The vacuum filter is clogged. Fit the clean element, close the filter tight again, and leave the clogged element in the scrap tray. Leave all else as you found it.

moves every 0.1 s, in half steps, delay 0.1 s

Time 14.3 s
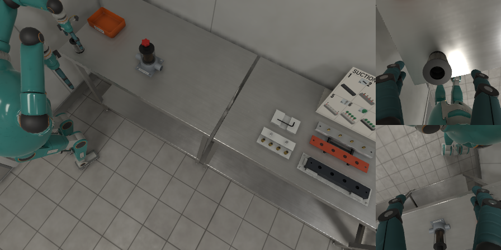C567 R369722403500600500433500574126t500425646i512574647m488574647e369697336 L343773501501600500567499426126t500575645i512426647m488426647e272727525

hold
R499494498e489490498 L500494500
R499482498e471472492 L500480500e505506504
R496466498502500499500e466454491 L499464498502500499500e509502506
R496454498e474448493 L497452499e506488501
R496444498502500499500e483448499 L500442500502500499500e505476497
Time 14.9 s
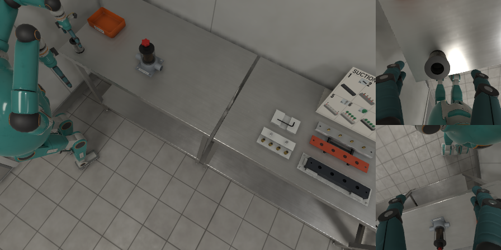C567 R368715402501600500433500574126t500425646i512574647m488574647e363688334 L342765501501600501567500426126t500575645i512426647m488426647e273726526

R499448498e488452500 L500446500e504472495
R499454498e492454498 L500454500e500468493
R499460498e492454495 L499460498e497466492
R499460498501500497500e492452495 L499458498e496466490
R500460500e492452495 L500458500502500499500e495464489
